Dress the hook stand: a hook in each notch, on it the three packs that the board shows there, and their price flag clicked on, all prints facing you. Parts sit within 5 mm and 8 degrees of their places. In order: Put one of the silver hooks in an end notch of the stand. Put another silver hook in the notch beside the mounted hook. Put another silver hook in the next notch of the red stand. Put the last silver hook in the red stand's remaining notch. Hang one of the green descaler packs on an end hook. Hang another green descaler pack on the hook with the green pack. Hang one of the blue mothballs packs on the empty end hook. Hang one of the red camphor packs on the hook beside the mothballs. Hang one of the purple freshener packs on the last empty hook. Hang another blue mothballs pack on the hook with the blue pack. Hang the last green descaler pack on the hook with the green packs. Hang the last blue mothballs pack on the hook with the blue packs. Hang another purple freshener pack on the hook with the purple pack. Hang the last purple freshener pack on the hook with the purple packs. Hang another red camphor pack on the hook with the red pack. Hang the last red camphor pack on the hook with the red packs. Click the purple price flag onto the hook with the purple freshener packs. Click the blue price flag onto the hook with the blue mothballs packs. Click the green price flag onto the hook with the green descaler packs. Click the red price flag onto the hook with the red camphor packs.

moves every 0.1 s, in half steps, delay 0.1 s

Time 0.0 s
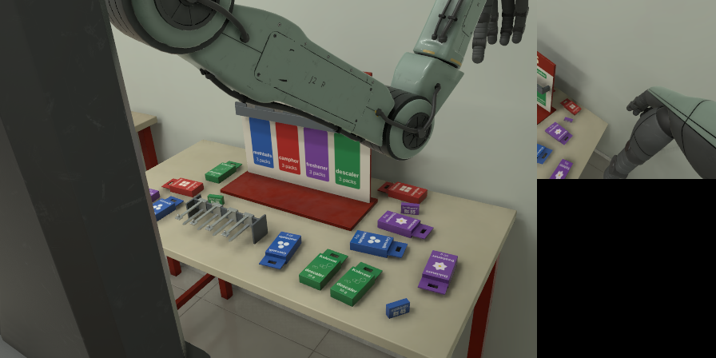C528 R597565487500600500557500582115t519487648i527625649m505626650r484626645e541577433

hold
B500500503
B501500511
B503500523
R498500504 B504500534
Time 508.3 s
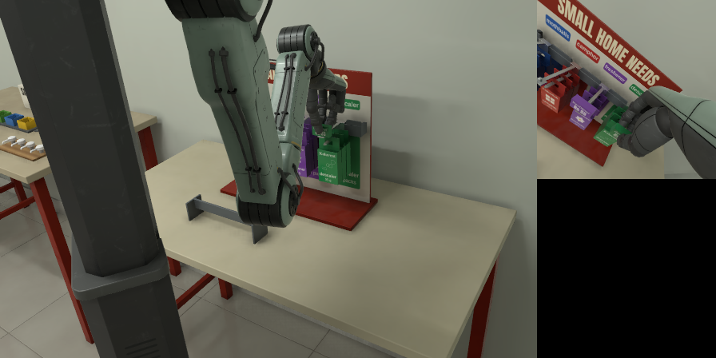C528 R523619539499600500557501582010t519540649i530569650m507569650r487552567e489616448

Rt500500499i500501499m500501499
Rt500499500
R500500500t500495500i500505500m500505500r500500501
Rt500492500i500510500m500510500r500498505
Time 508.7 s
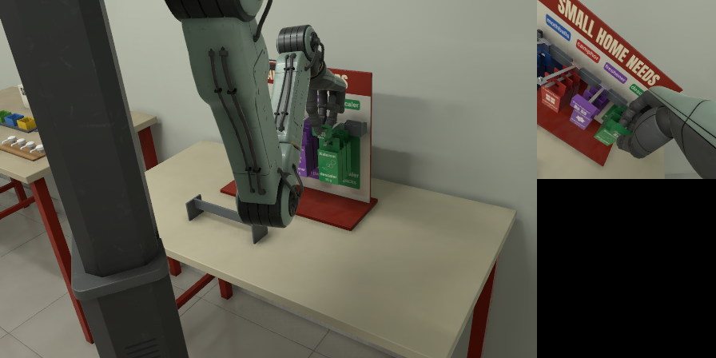C528 R523620539499600500557501583014t519538648i530571650m507571650r487552567e489616448

Rt500492500i500510500m500510500r500497508
Rt500496500i500506500r500497508
Rm501502500r500499506
Rr500500504
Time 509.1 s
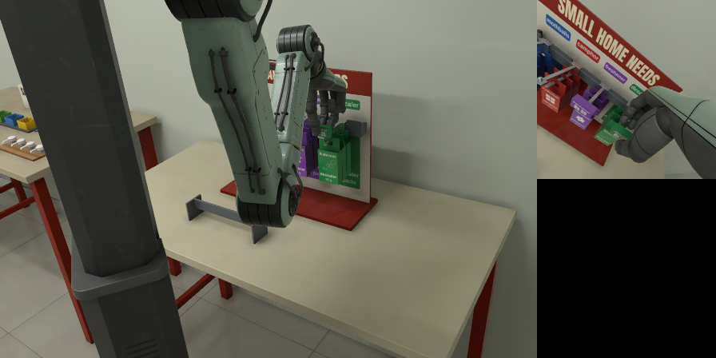C528 R523620539499600500556501583032t519530648i530582650m507581650r487548576e489616448

hold
hold
R500488500r500500501
R500474500
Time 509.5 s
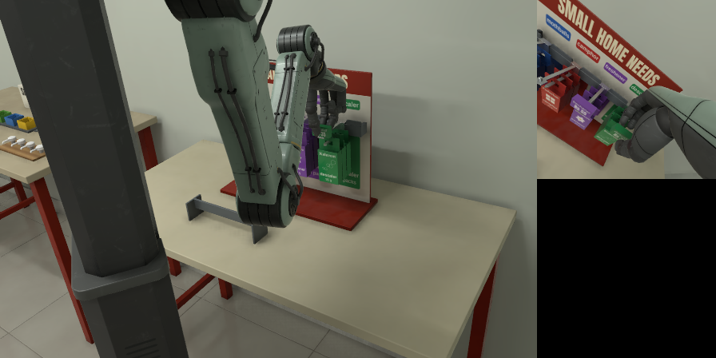C528 R523619539499600499557501583032t519530648i530582650m508581650r487549579e489616448

R500458497
R497450492
R490462483
R480478473500500500500
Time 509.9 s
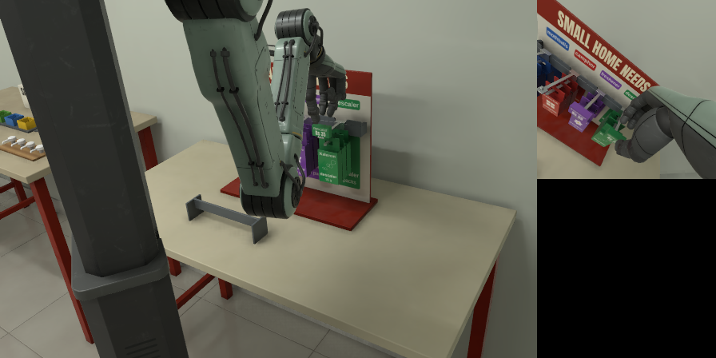C528 R522610538500600500557500582032t519530648i530582650m508581650r487548580e491614453

R472490463
R471496462
R473500468
R479502476
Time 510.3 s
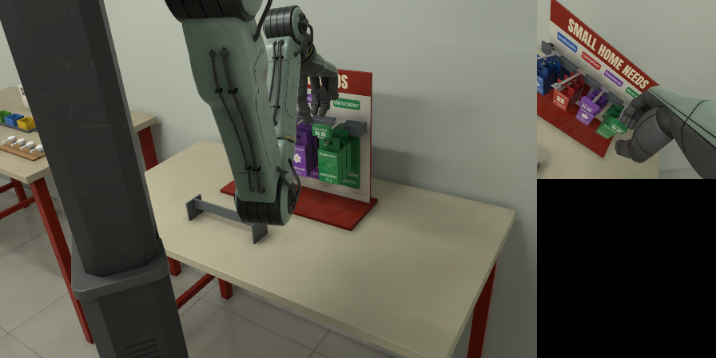C528 R516608530500600500557500582032t519530648i530582650m508581650r487548580e488615449

R489500486
R496500495
hold
hold
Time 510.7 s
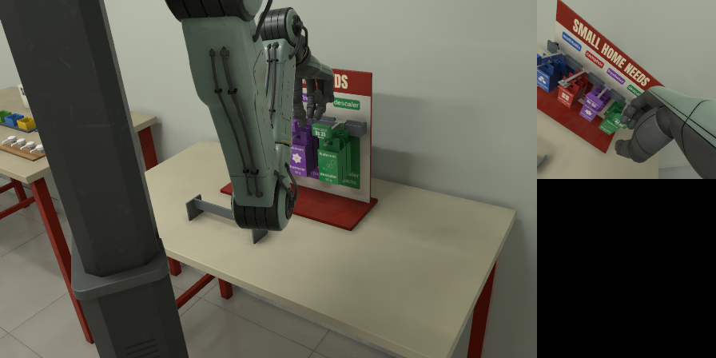C528 R514608528500600500557500582032t519530648i530582650m508581650r487548580e487616446

hold
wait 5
R502500499
hold
B500500501
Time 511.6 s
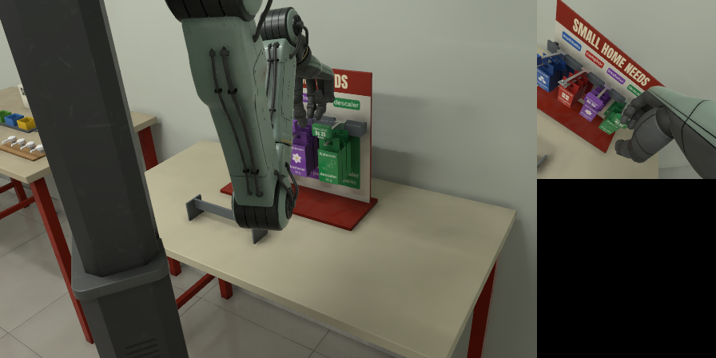C528 R514608528500600500557500582032t519530648i530582650m508581650r487548580e487616447

B500500502
B500500503
R503500500 B500500503
R504500499500502500500 B500500504
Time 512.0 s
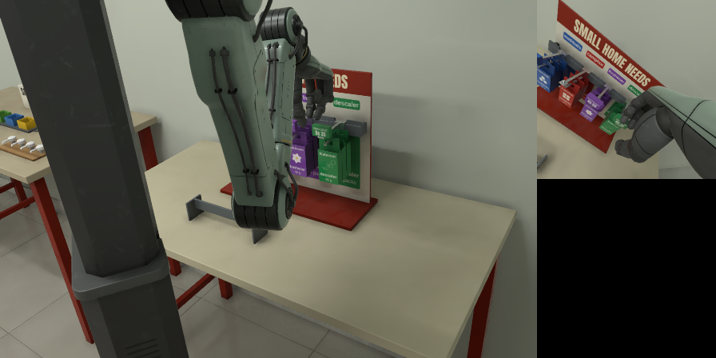C528 R514608528500600500556500583032t519530648i530582650m508581650r487548580e487616447

R505500496 B500500504
R505500496 B500500504
R506500498500502500500 B500500505
R508500497 B500500505
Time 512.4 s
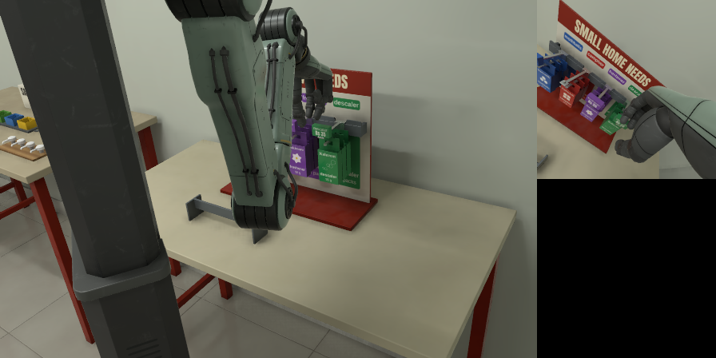C528 R513608528499600500556500583032t519530648i530582650m508581650r487548580e487616447

R509500496500502500500 B500500505
R509500496500502500500 B500500506
R509500496500502500500 B500500507
R508500497500502500500 B500500507
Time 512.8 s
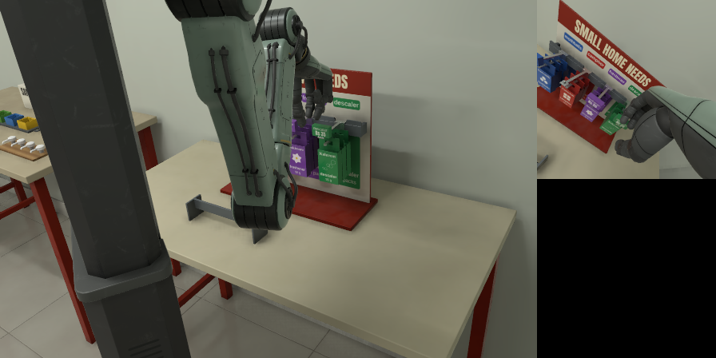C528 R513608528499600500556500583032t519530648i530582650m508581650r487548580e487616447

R509498496500504500500 B500500508
R512498493 B500500508
R514500495499504498500 B500500508
R514500495 B500500509
